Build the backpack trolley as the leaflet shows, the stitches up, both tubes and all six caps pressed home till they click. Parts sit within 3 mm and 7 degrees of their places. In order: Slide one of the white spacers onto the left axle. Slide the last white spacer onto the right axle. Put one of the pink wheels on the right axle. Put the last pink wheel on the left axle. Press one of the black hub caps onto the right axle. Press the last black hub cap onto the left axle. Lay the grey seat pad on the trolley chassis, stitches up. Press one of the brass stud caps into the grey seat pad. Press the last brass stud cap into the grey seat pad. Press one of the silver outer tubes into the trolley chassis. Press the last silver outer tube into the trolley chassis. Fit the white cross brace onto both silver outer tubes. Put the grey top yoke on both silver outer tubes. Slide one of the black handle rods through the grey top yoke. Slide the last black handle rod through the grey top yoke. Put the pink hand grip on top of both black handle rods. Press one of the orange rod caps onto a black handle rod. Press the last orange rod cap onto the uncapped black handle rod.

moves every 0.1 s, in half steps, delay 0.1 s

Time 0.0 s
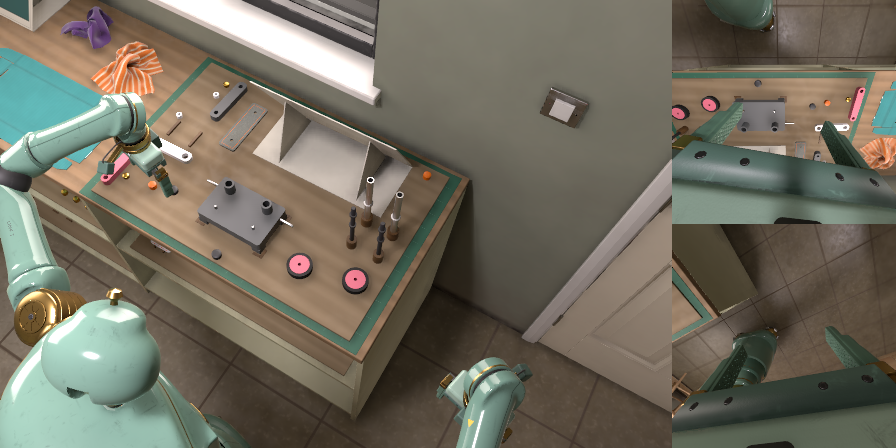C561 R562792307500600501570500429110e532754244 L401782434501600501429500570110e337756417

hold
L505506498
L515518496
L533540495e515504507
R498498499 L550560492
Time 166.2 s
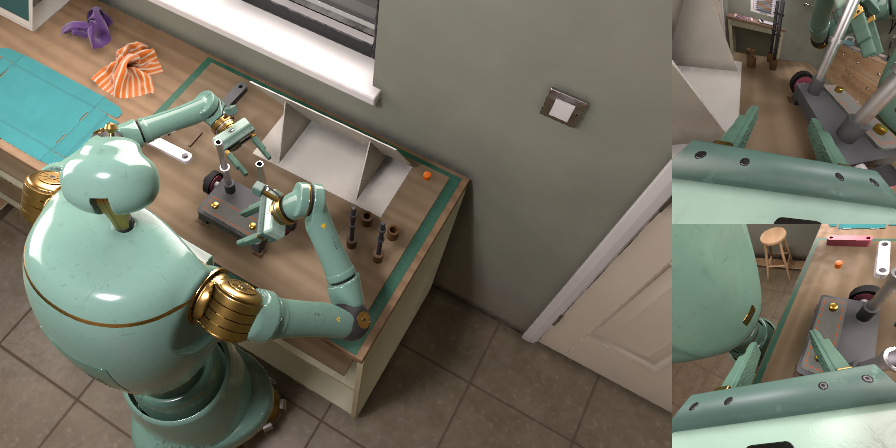C561 R444825425423564502503501600070e510829368 L450844485566524429426501432070e354823483

hold
hold
hold
R520490496 L497498501507502499484e503504497
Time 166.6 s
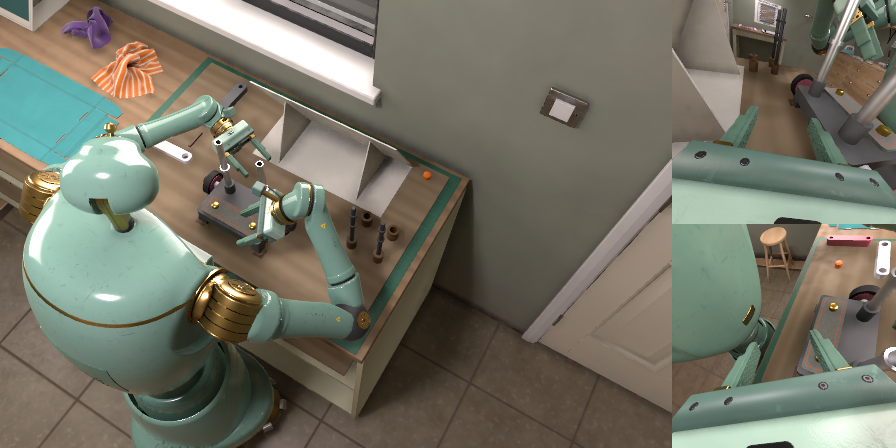C561 R444825425423564502503501600070e510829368 L450845485567522429427501431070e354824482

R544480491 L494496504515506496500
R568472487 L491492505525512494500e505496503
R577470485 L489492506531516490500
R564476490 L487492505535518490500
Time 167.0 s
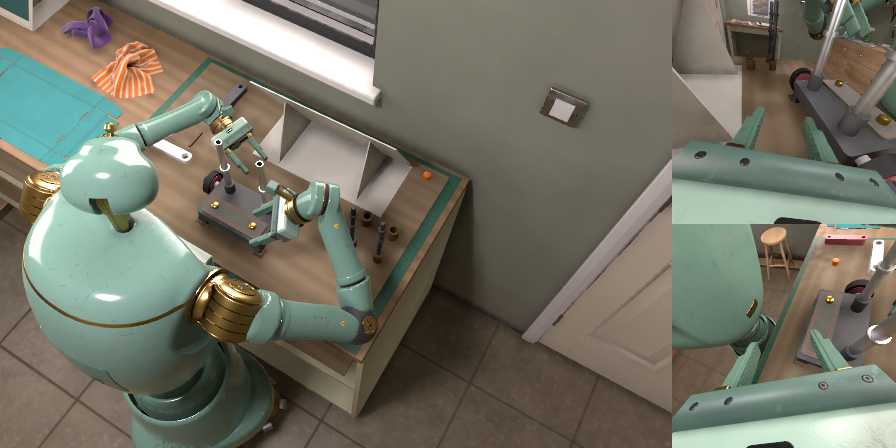C561 R454821423423564502504501600070e514825365 L449844486564529429424512437054e355824482

R540484494 L484494506535518490500
R517492497 L482494505534518489500
L481494507532520488500
L481494507531522490500
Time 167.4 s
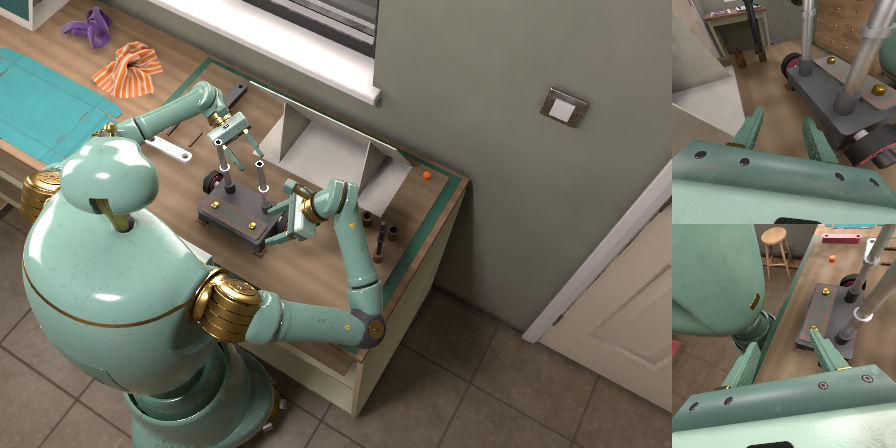C561 R462818422423564502504501600070e518819361 L446842487557542430418532452054e354821484

L481494507531522490500
L480494506530524487500
L477496507530526487500
L475496506527528488500
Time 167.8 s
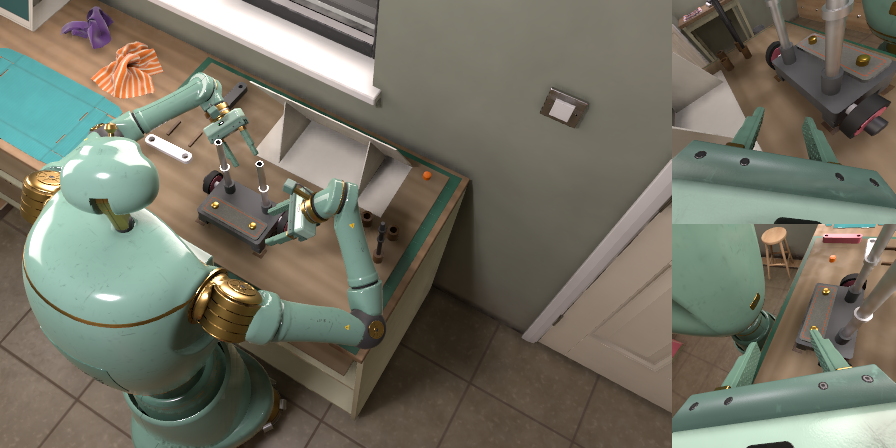C561 R462818422423564502503501600070e518819360 L441841488549554431415549479054e354818486

L474496508525528489500
L472498507523528489500
L470500508523530489500
L470502508523532489500
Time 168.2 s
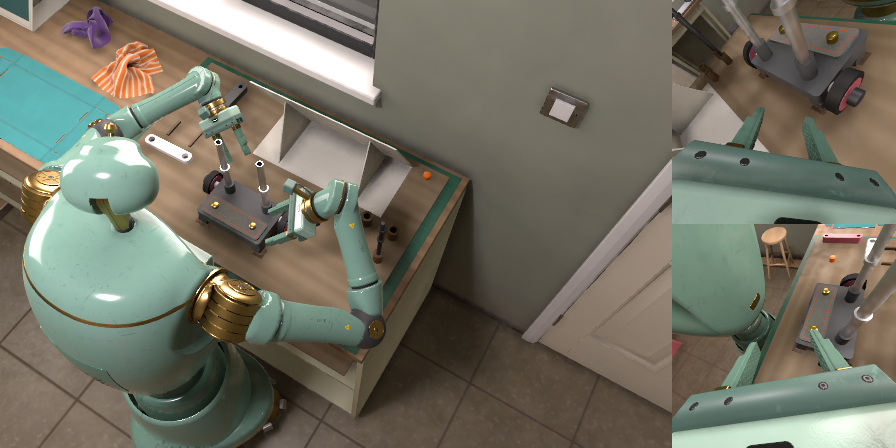C561 R462818422423564502503501600070e518819361 L435841490539563433418557506054e353815488

L468504507523532489500
L467506509523532489500
L467506509523532489500
L467506509522532490500
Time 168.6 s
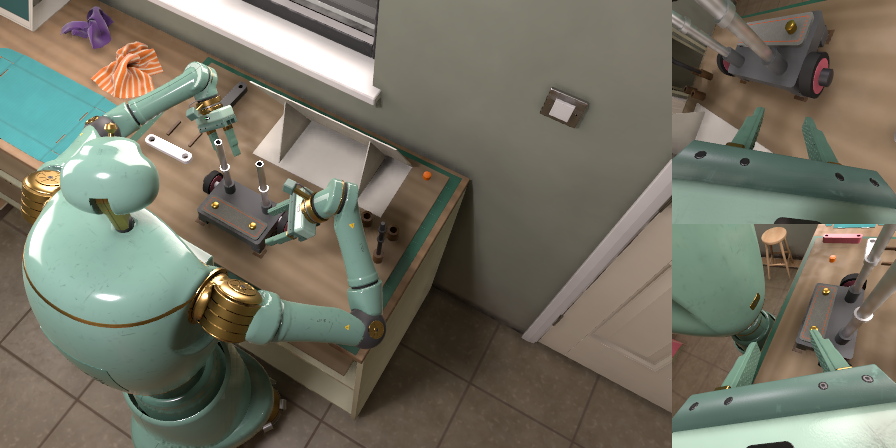C561 R462818422423564502503501600070e518819361 L428842492530571436428561534054e352814489

L467508509521532492500
L466510513521532492500
L466510513522532490500
L463510514524532491500
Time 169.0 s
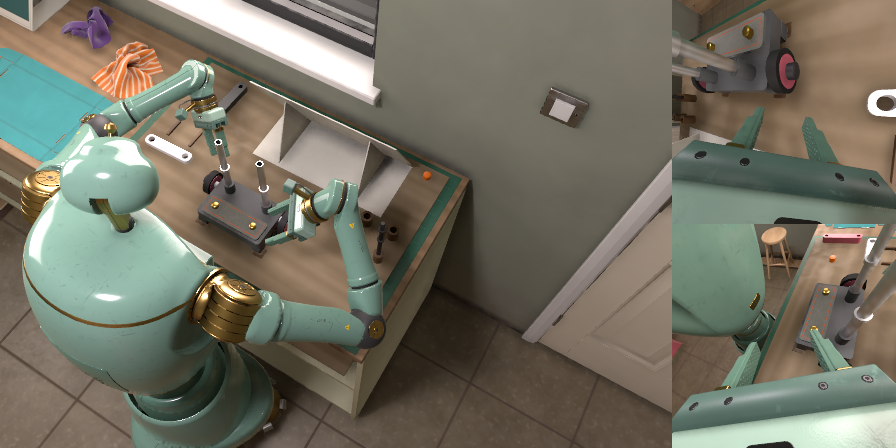C561 R462818422423564502503501600070e518819361 L421845494520579442443558558054e349813489

L463510514523530493500
L462508516522530495500
L462508516522532495500
L462508516523534493500
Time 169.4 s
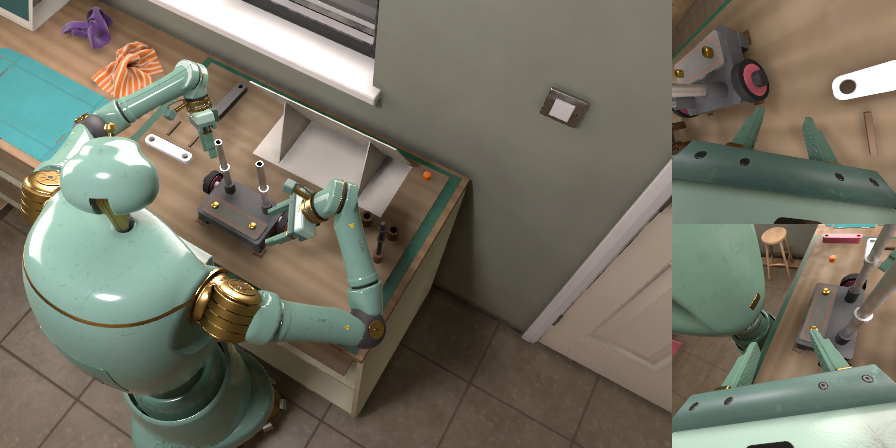C561 R462818422423564502503501600070e518819360 L413847497513587452461549578054e345813489

L462508516522534495500
L462504516522534495500
L462502516522534495500e469492501
L460500515520534496500e463486503
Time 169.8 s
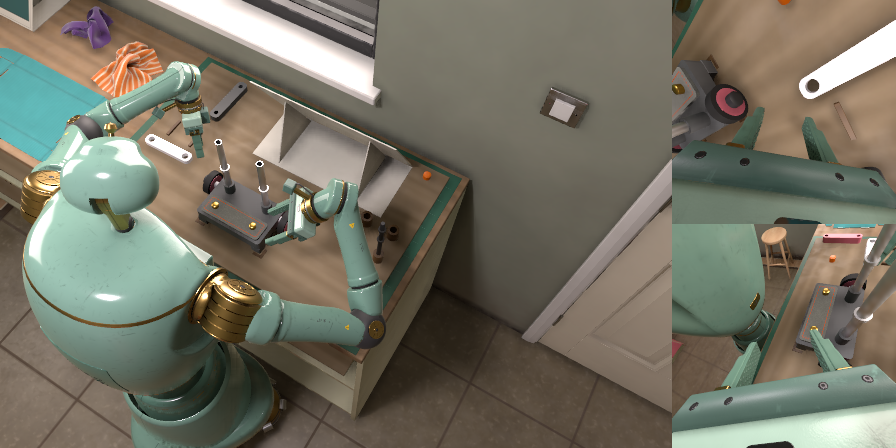C561 R462818422423564502503501600070e518819361 L405848500506593465484536592054e339813489

L458498514517534497500
L457498513517534497500
L458496514518536495500
L458496516520536496500e461492493
